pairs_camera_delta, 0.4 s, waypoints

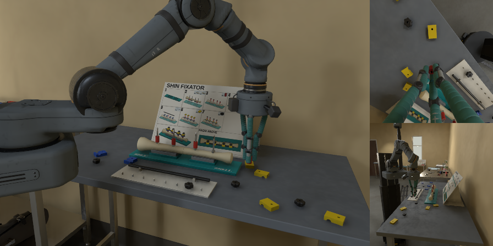R 195 103 856, -1 97 26, -38 23 -89, 14. Base. Camera 1273, 2 -97 -26

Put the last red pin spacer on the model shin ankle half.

position x=-71 y=-81 z=+125 rotation rx=-0.2 ry=-0.1 rz=+0.3 grip=-6 | base forward=+0 left=+0 turn_left=+0.0
